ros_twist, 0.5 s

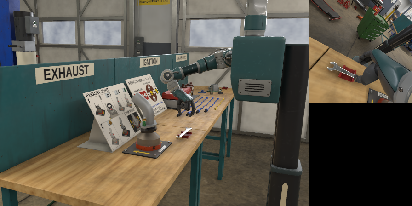R 390 -360 128, -1 -4 -100, -100 7 0, 43, tips 15 18 125, 24 76 125, 6 76 125, -10 40 66, -22 39 59. Base. Camera -4 1110 491, 36 -91 -20, -93 -37 2

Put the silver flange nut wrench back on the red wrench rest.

twist: {linear: {x: 0.000, y: -0.002, z: 0.076}, angular: {x: 0.00, y: 0.00, z: 0.00}}
gripper: {position: 0.043}
thumb: {thumb_x: 0.000, thumb_y: 0.000, thumb_z: 0.000}
index: {index_x: 0.000, index_y: 0.000, index_z: 0.000}
middle: {middle_x: 0.000, middle_y: 0.000, middle_z: 0.000}
ring: {ring_x: 0.000, ring_y: 0.000, ring_z: 0.000}
little: {little_x: 0.000, little_y: 0.000, little_z: 0.000}
cmd_vel: {linear: {x: 0.000, y: 0.000}, angular: {z: 0.000}}
